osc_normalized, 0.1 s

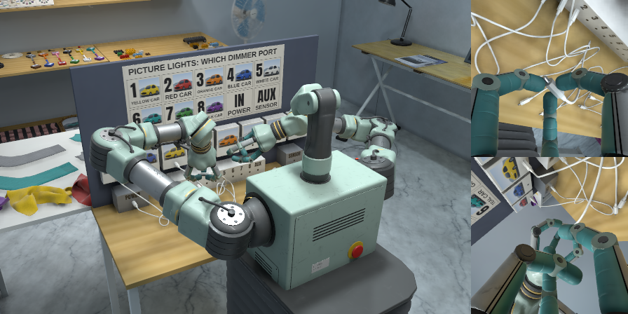R 501 -66 223, 45 76 -47, -88 27 -39, 31, tips 0 28 102, 18 11 146, -18 10 146. L 507 39 158, 34 -20 -92, 79 -47 40, 15, tips 0 17 132, 12 -7 132, -13 -7 132. Base. Camera -667 623 924, 76 -45 -47, -51 -86 0

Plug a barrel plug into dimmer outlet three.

[0.000, 0.021, -0.006, 0.003, 0.001, 0.005, 0.57, 0.000, 0.000, 0.000, 0.000, 0.000, 0.000, 0.000, 0.000, 0.000, 0.020, -0.006, 0.008, -0.023, -0.030, -0.089, 0.85, 0.000, 0.000, 0.000, 0.000, 0.000, 0.000, 0.000, 0.000, 0.000, 0.000, 0.000, 0.000]
